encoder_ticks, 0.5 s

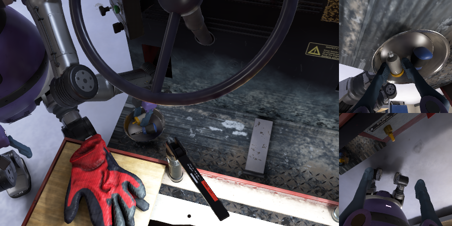R joints 77 16 -82 104 -101 98 -93, 404 -15 359, 0 0 -100, 0 -100 0, 100. L joints 62 -10 131 97 126 72 -15, 259 396 37, 3 -30 -95, 100 6 1, 30. Torso joints 80. Camera 1001 179 1217, -50 22 -84, 48 87 -5
2928,2228,1120,3231,902,3159,985,100,2751,1935,3537,3152,3482,2866,1872,30,80

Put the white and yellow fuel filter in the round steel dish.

2928,2227,1120,3231,902,3159,985,100,2751,1936,3537,3150,3483,2866,1873,42,80
